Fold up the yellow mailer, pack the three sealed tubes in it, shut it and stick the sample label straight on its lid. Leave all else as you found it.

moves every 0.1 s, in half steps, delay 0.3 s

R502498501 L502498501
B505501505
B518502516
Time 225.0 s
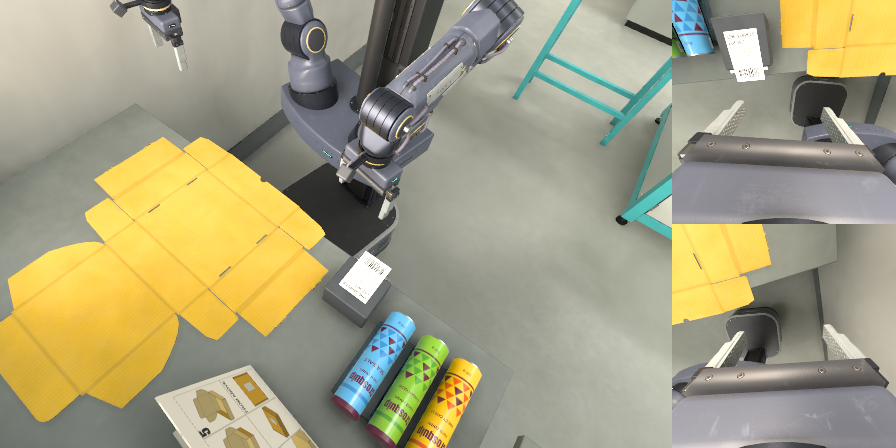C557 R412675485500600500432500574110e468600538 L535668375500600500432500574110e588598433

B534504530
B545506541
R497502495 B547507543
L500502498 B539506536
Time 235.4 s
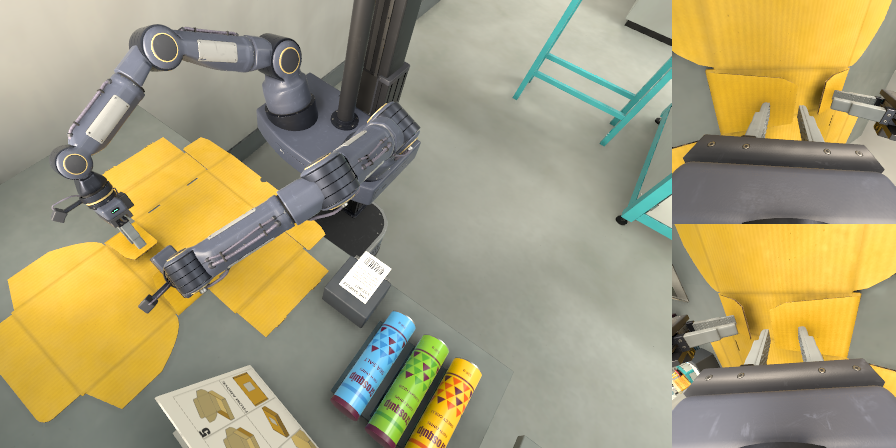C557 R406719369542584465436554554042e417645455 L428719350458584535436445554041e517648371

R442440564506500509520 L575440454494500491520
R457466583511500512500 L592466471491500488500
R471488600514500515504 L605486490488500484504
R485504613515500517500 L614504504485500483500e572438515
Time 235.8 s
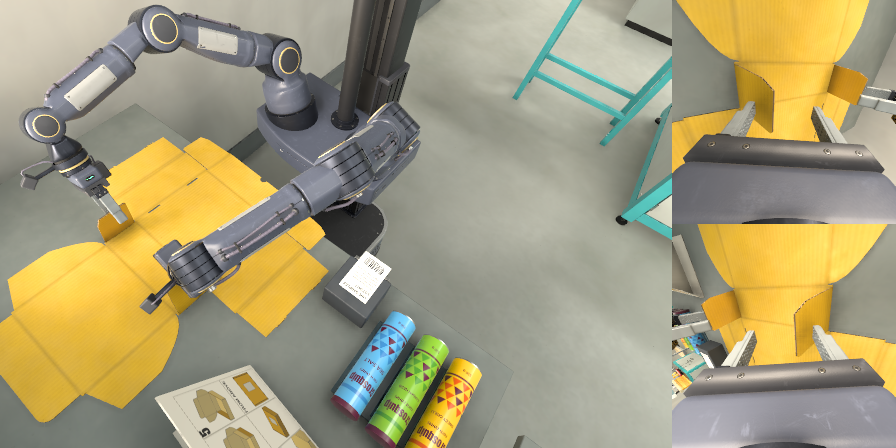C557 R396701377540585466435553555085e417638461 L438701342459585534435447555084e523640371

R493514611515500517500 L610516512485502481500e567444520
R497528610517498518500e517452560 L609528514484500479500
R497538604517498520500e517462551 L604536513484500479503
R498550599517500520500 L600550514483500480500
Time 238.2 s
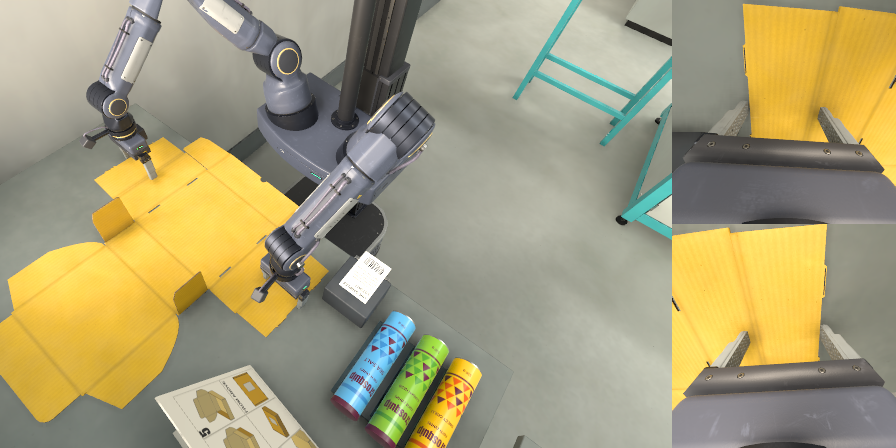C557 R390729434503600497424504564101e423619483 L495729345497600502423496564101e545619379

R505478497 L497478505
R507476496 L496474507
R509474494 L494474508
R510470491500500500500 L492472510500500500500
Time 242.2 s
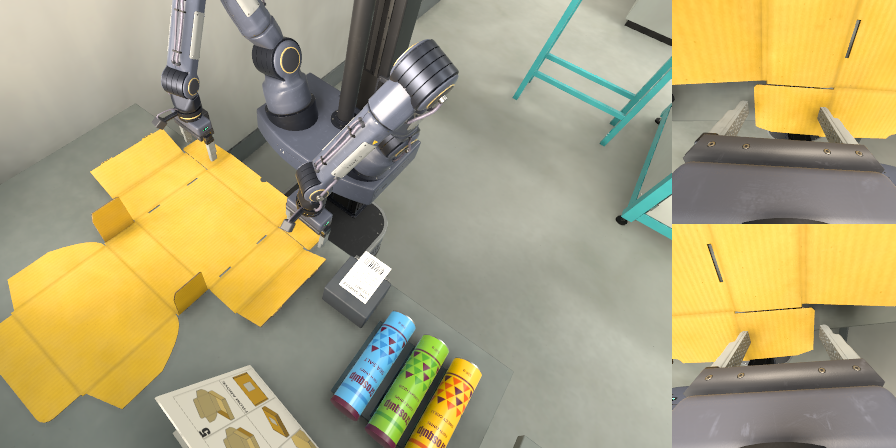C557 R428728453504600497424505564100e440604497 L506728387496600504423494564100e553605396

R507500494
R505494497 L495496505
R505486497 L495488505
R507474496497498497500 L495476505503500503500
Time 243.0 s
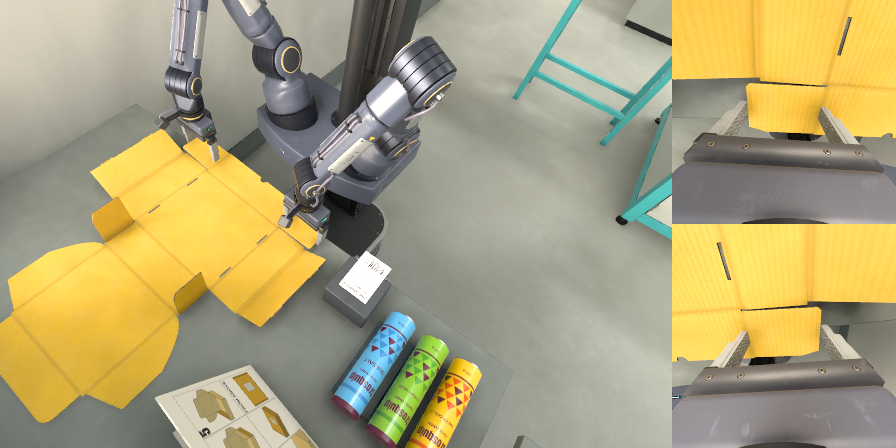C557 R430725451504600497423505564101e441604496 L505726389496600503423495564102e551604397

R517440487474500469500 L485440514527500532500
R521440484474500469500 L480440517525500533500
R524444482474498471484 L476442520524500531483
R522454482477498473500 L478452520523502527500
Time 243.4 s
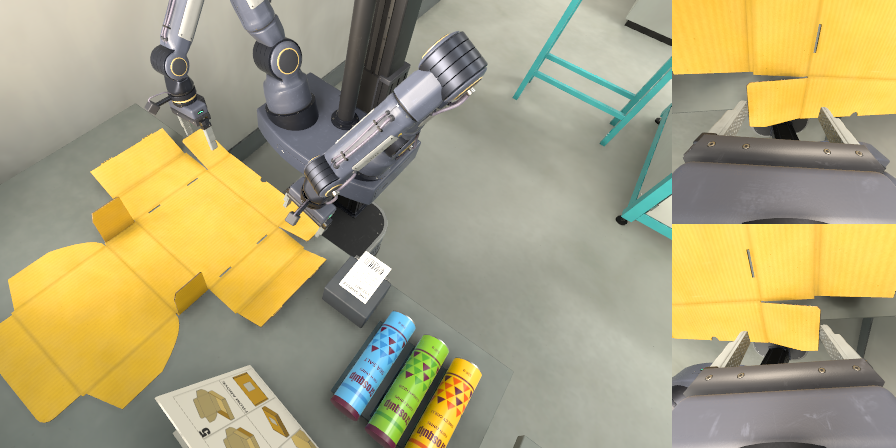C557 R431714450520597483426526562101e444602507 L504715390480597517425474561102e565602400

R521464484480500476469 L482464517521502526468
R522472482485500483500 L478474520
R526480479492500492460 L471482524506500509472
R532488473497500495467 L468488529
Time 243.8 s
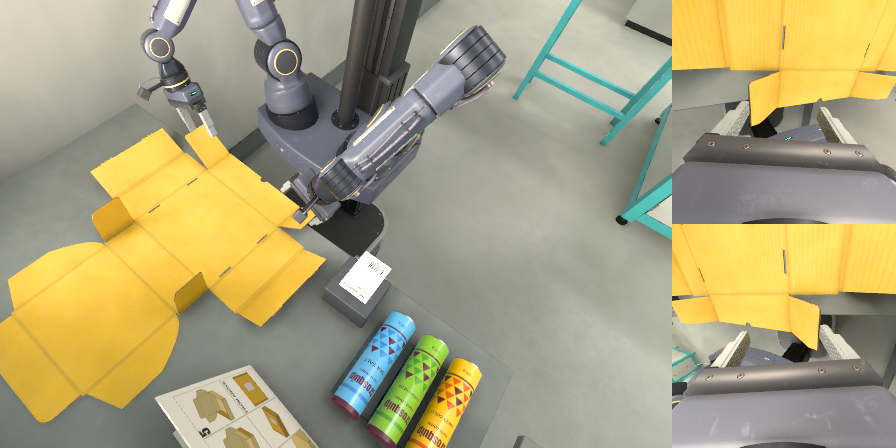C557 R434704448537588469433548556100e448601512 L501703392463588531432452556090e573602404

R536494470497498497467 L468494529503500503484
R536500470 L466502529
R534504471498500499500 L466506529
R539508467 L461510533
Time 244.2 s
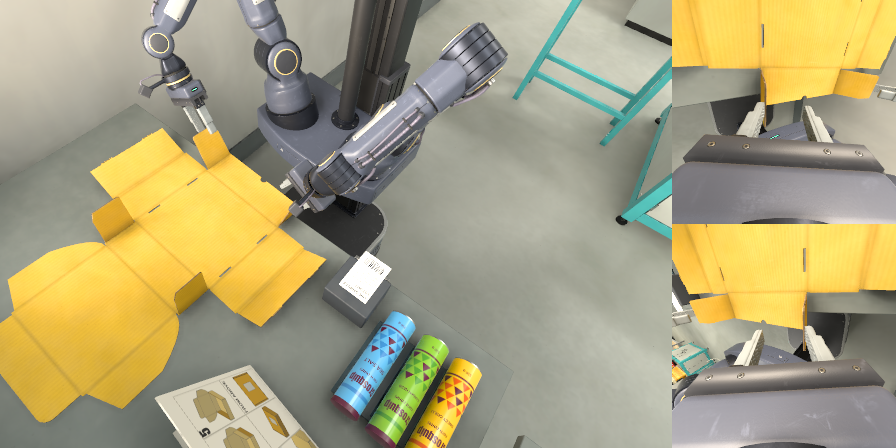C557 R439699444541585466436553555051e450600513 L496699397459585534435447554047e574601405

R543514465 L457516535
R544524462 L456526538
R544526462 L456526538
R540536469 L465536533e459518459
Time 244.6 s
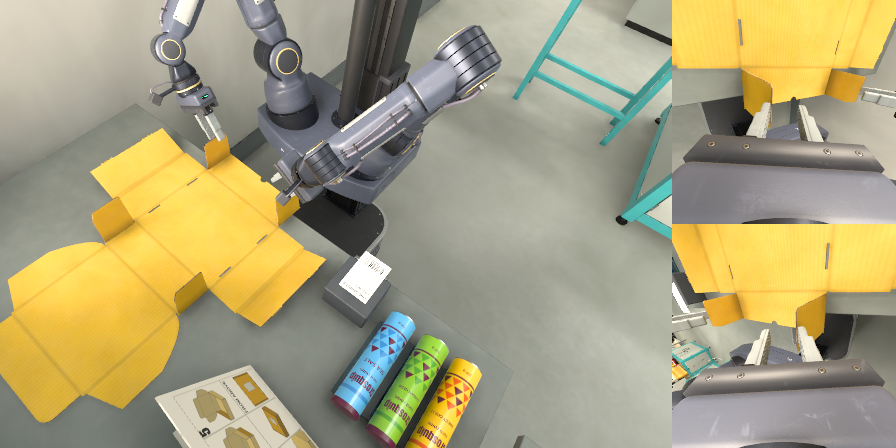C557 R447700437541584465436554554040e449600512 L488700403458584534435446554040e571601403

R530548480 L473548525e456522455
R519556487 L485556514
R511558495 L494558510
R504550499 L499550504
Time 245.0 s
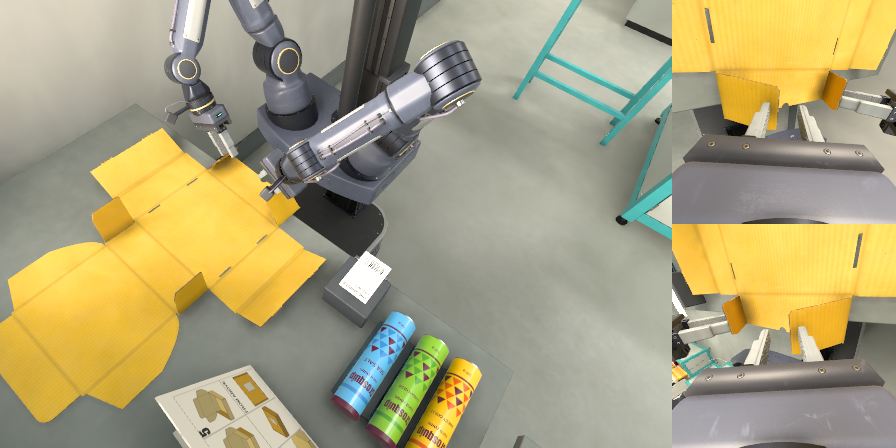C557 R455707430542584465436554554040e444602506 L480707410459584535435446553039e562604396

R502540500 L500540502
R502530501 L500532502
R502522501 L500522502
R502512501 L500512502
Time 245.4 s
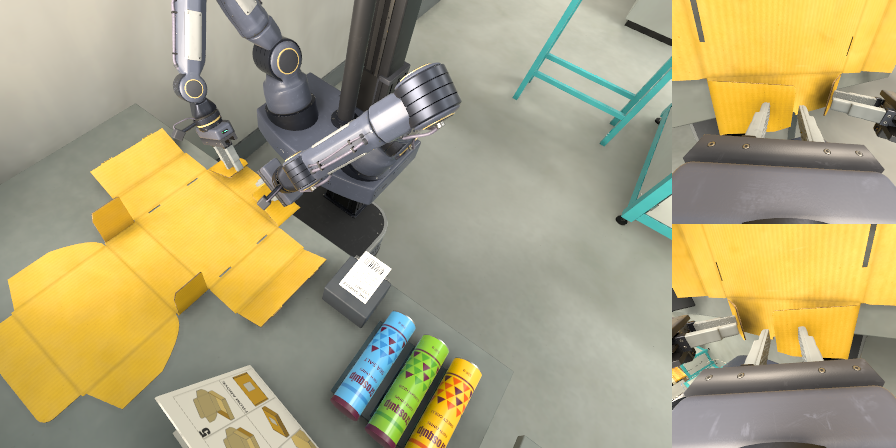C557 R457718429542584465436554554040e435607498 L478718411458584535435446553039e554609388

hold
hold
hold
hold
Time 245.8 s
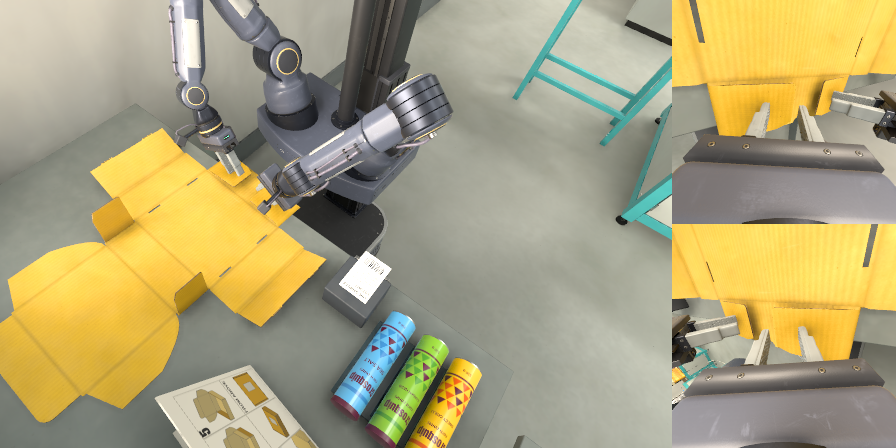C557 R457722429542584465436554554040e432609495 L478722411458584535435446553039e551612385

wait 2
R499492502500500500504 L504492499500500500504
R488456511 L514456490
R477416522500500500523 L526416479500500500523
R462402536500500502500 L544400468
R450410546500500502540 L553410458498500499539
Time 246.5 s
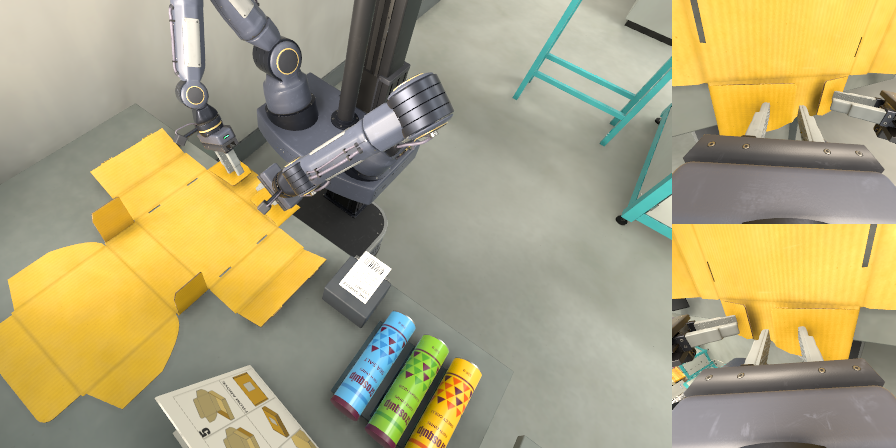C557 R456721429542584465436554554040e432609495 L478721411458584535435446553039e552612385

R437422553503500505538 L563422447495500497500
R436436555506500507500 L565436447494500493500
R458462537 L545462464
L517486485499502496500
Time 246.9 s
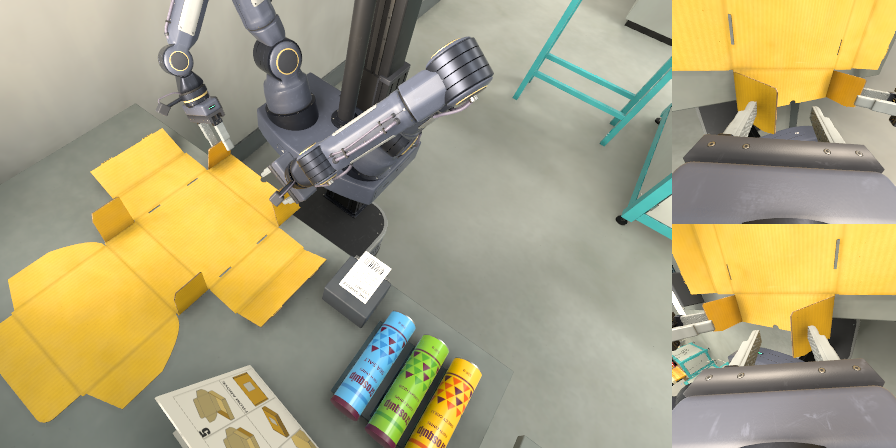C557 R447702437541584465435553554074e446601509 L487702403459585534435447554084e568603398

hold
L500500500
L502498501
hold
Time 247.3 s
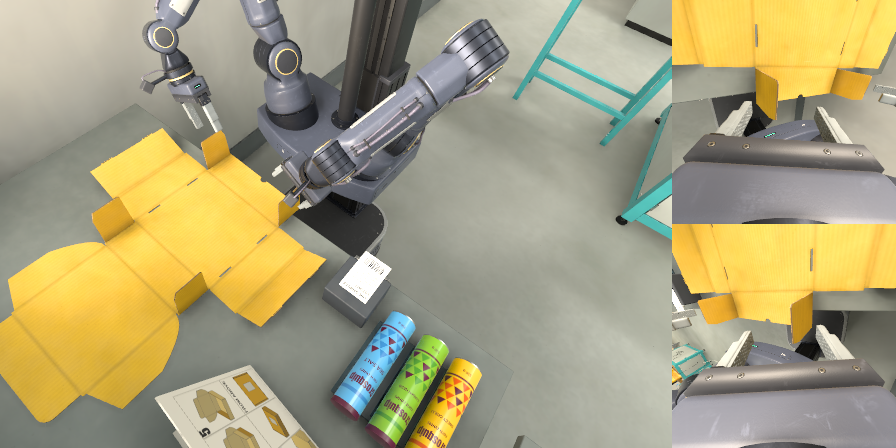C557 R440695443538586467434551556090e453599515 L495695397461587532433450555089e575600407

R512498499503500503493 L496498493503492497496
R533498494508500508500 L486496477509480494500
R551498489509500512486 L477492467514470490491
R557496488509500512500 L474490463516468490500
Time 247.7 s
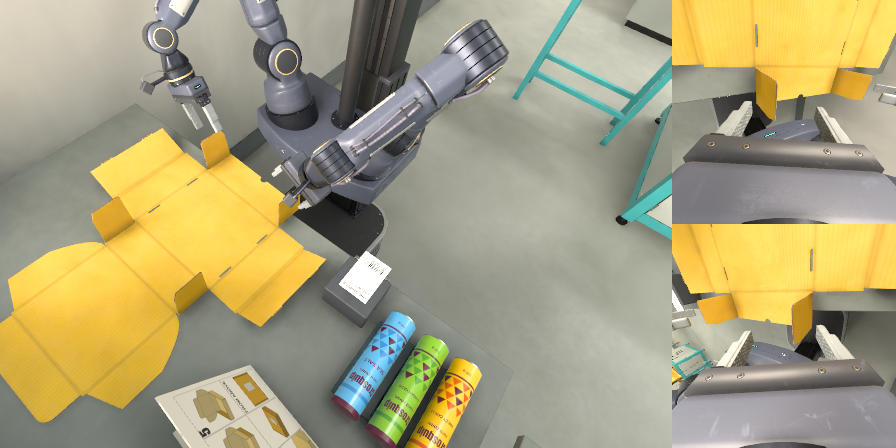C557 R440695443538587468434550556090e453599515 L494695397462587532433450555089e575600407

R557496488509500512479 L474492463516468490496
R557498488511500512500 L474494463516466490500
R557500488511500512492 L473496466516466490497
R556502484509500512500 L471500468516468490500
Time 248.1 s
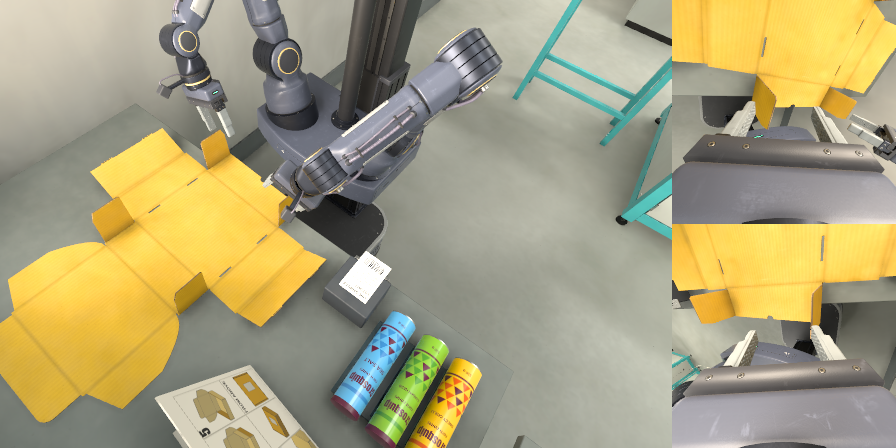C557 R450695440531591474430541559070e456599517 L490694390461586533420450535076e572602403

R557506480509500510492 L470504470517468487497
R558508477509500510500 L470508470517468487500
R556508478506500509492 L468510473516468490500
R560510475506500509500 L469512475516468490500
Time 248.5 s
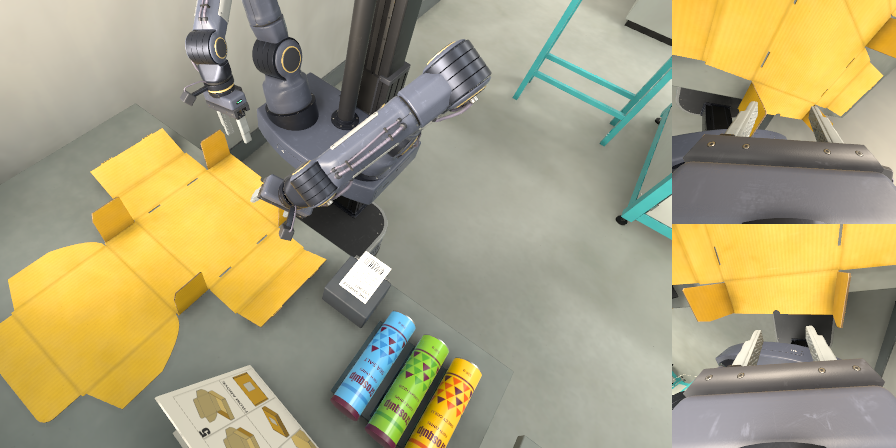C557 R462695437523596481427530561055e455599515 L483694383460585534411455508070e567604397

R557512473506500509492 L469514477516468488496
R557514471508500508500 L467518477516468488500
R559516471506500509491e488508420 L466520478516468488500
R558516469506500507500 L468520479516468490500
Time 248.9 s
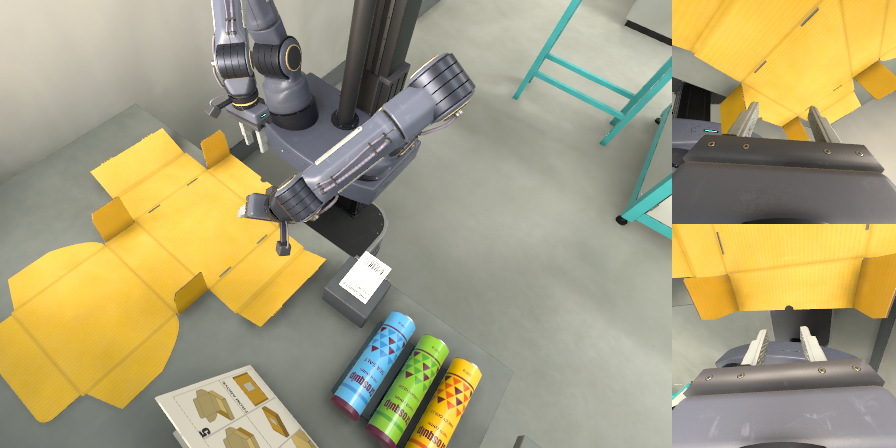C557 R474698431516598486425521563039e451599506 L477696377459584535409463482066e560607391

R558516469506500507491 L467520482516468490497
R558518469506500509500 L466522480516468488500
R558520469506500509492 L464524480517468487500
R556522467506500507500 L466526480518468489500
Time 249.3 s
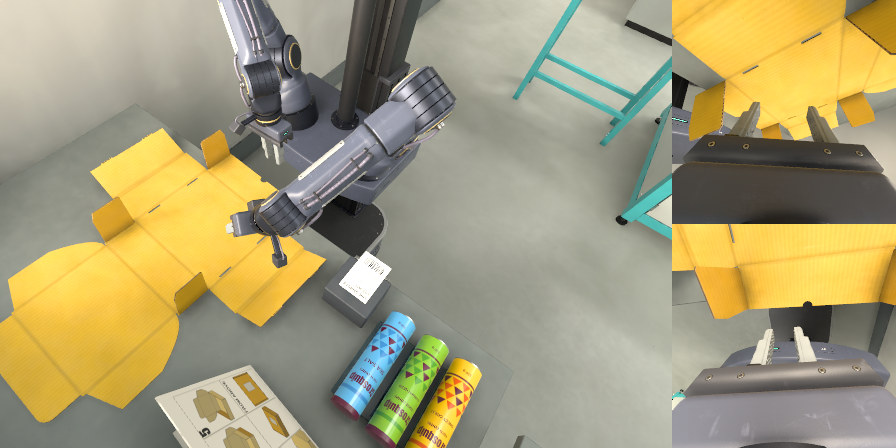C557 R486701425510599492424513564022e449600490 L470701372458583536413475457063e552611387

R558524467506500507489 L467530482516468490497
R558530467506500507500 L466536480516468488500
R546546470504500507500 L471554484514472490500
R523568476 L481580490509482494500
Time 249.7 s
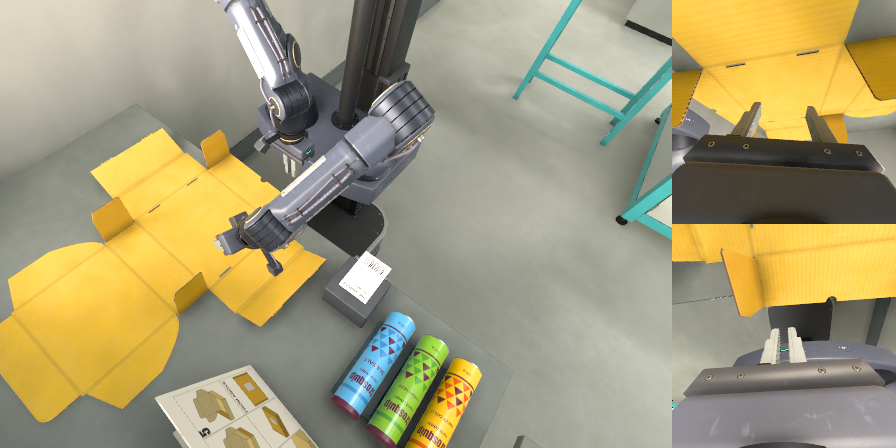C557 R498706417504600497423505564005e454603472 L462706367457582537424489436060e544615383

R507562486500500502500 L491576496503492497500
R500532494 L496538501
hold
L501496504
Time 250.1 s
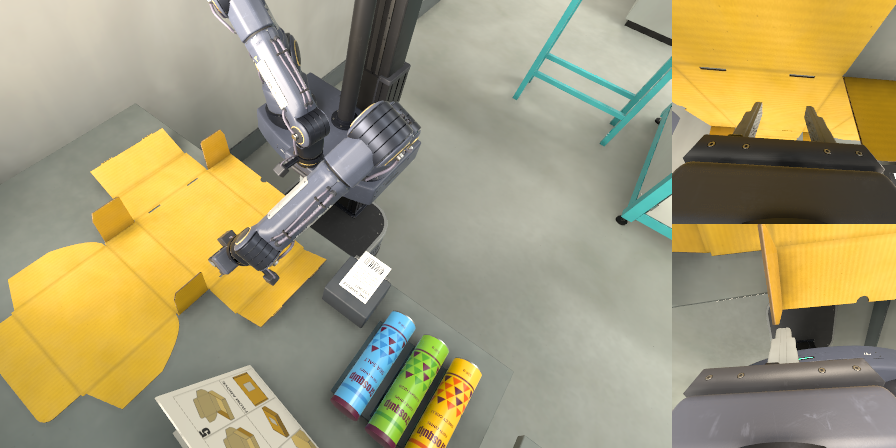C557 R505717411500600500423500564000e463608456 L457720364457582537436500424060e536623378

hold
hold
hold
R499498502 L499498502
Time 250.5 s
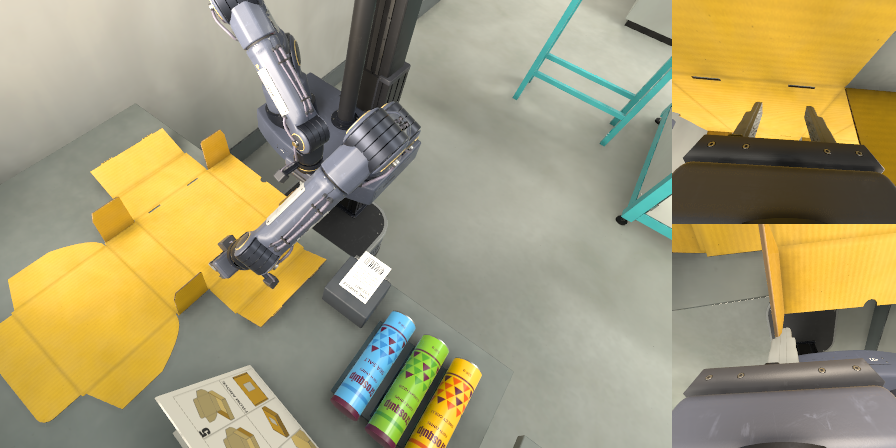C557 R505719411500600500423500564000e464610453 L457722364456582537436500423060e534626376

hold
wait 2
R495500497 L500518502
R489500490 L500534502
R489500488 L500534502
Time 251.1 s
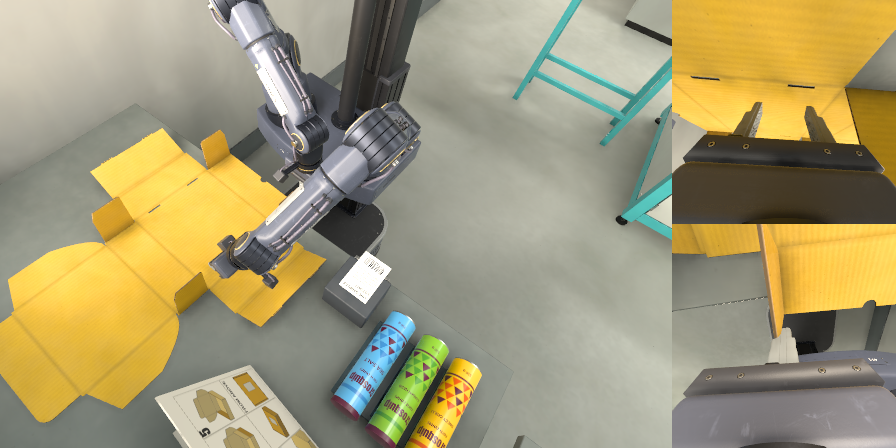C557 R505719411500600500423500564000e464610454 L457722364456582537436500423060e534626376

R492496492 L498520500
R486478487 L500514502
R478460477
R471452468
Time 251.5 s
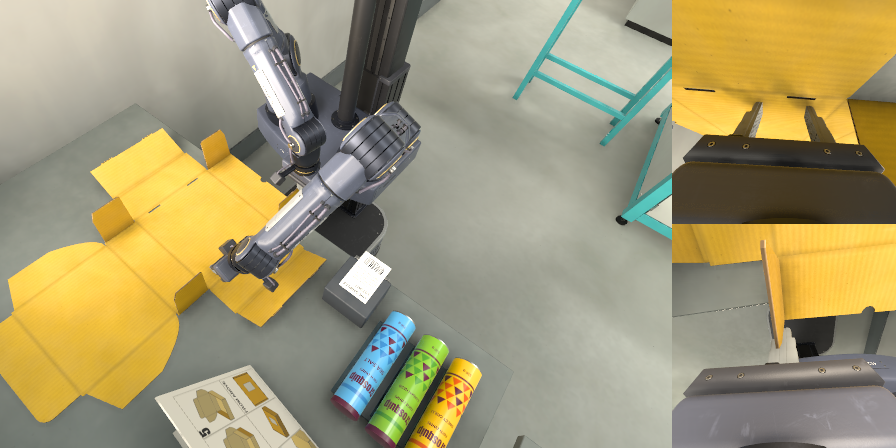C557 R504719409500600500423500564000e463610453 L457727364456582537436500423060e533628374

R466454463500500500500e473504509
R460462456
R455472453
R454482450
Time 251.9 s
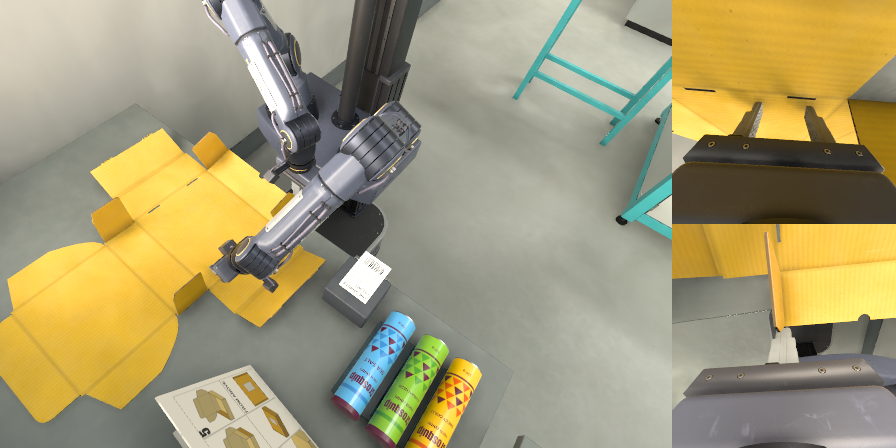C557 R500711404500600500423500564000e460610455 L456727364456582537436500423060e533629374

R452492450
R454504450
R455514452
R464524462
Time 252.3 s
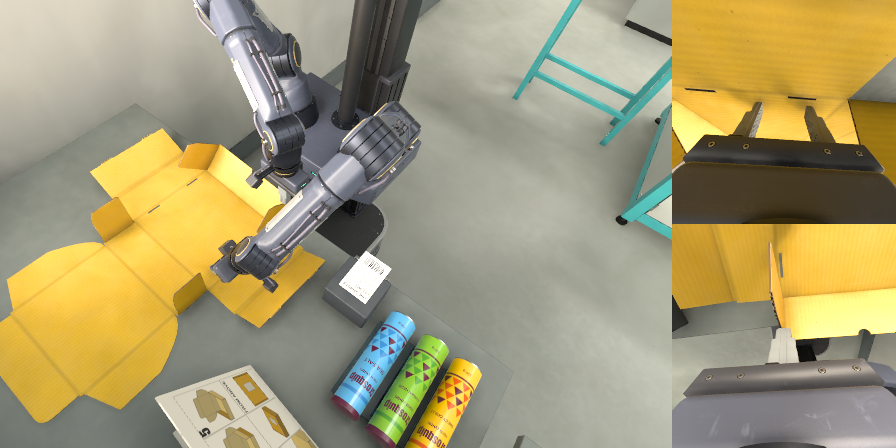C557 R492705395501600501423500564000e456611455 L456727364455582537436500423060e533629374

R470532470 L504508501500500500500
R482528486 L515482486509500510500
L529450468517500520506
L530426455521498528500
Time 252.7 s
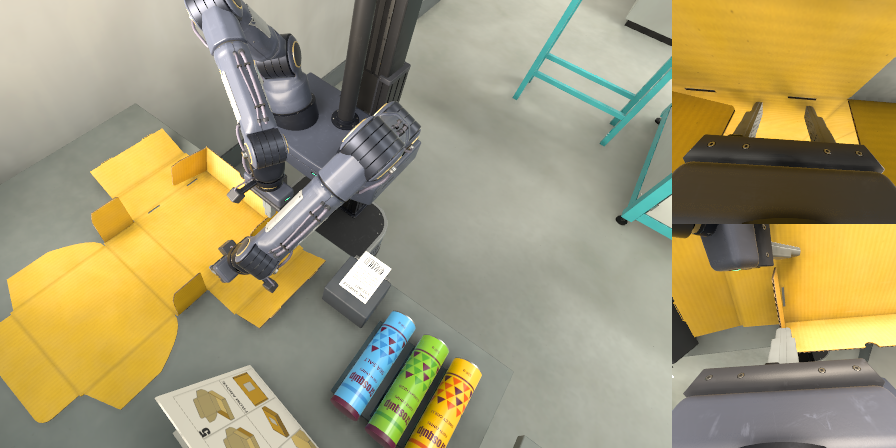C557 R483707385500600500423500564000e454615451 L456727364455582537436500423060e533629374

R502516508 L523428459524500529520
L509442461526500529500
L492456459524500529514
L468472446518500524500
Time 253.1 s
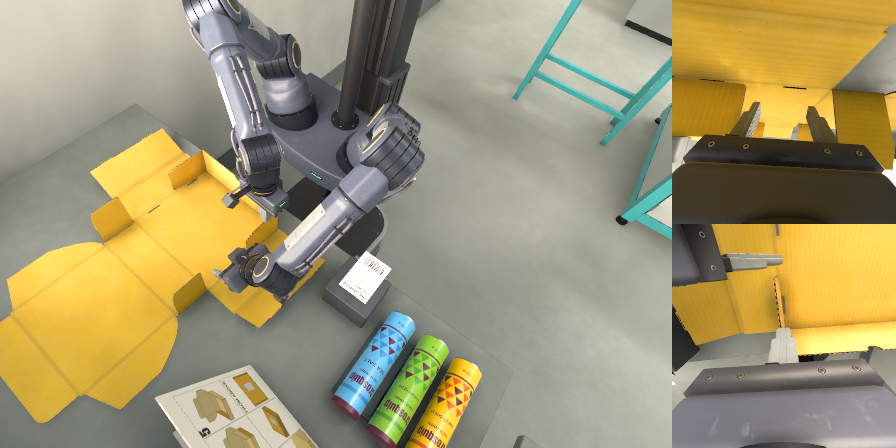C557 R482708383500600499423501564000e453617449 L461717357444569546436500423072e542630370

L450486432515500517505
L436498427508500508500
L434504432503500503500
L430510476
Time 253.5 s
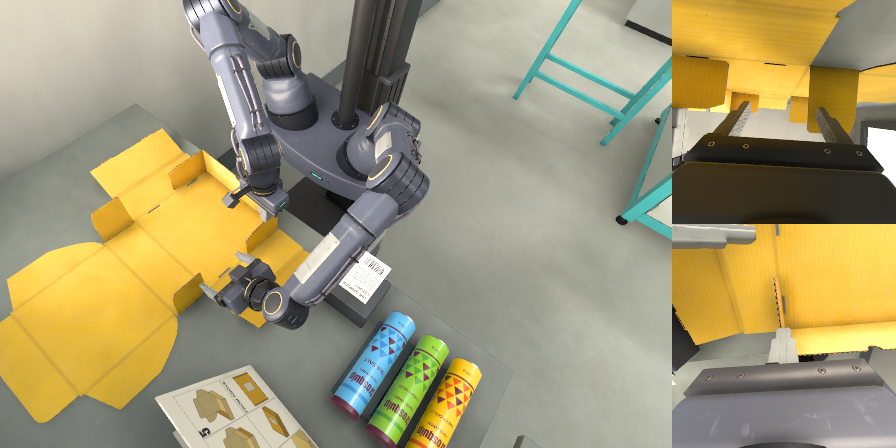C557 R482708383500600500423500564000e453617449 L458709346433550555436500423099e546639364

L430514526
L448510540
L478502520
L497500505
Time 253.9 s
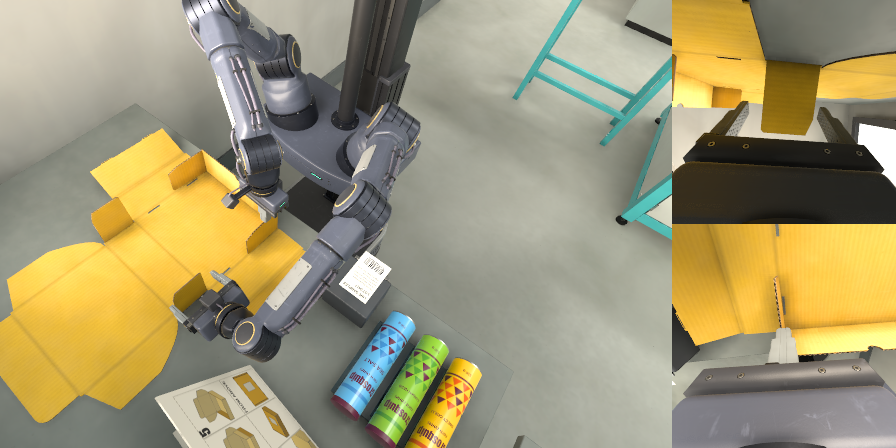C557 R482708383500600500423500564000e453617449 L444711337432547557436500423099e533657360

hold
L501498504
L512486514503500503500
L524474529506500509500
